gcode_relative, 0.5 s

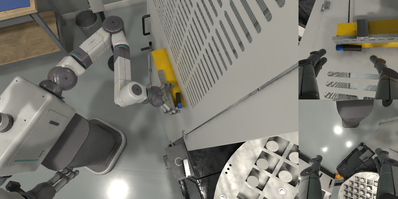R 328 -71 656, 0 0 -100, 0 100 0, 126, tips 0 -75 146, 12 74 147, -12 74 147. L 487 439 428, 63 46 -62, -58 82 1, 109, tips 0 64 146, 12 -62 147, -12 -62 147. Camera 519 156 1270, -15 26 -96, 87 49 -1

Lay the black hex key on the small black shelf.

T1 G91 G1 X-0.3 Y0.1 Z0.1
T2 G91 G1 X16.3 Y10.8 Z-27.9 A8.2 B-11.9 C-0.7 S102.4
T2 M100 (thumb) 0.0 -1.3 -0.9
T2 M100 (index) 0.0 0.9 -0.5
T2 M100 (middle) 0.0 0.8 -0.5
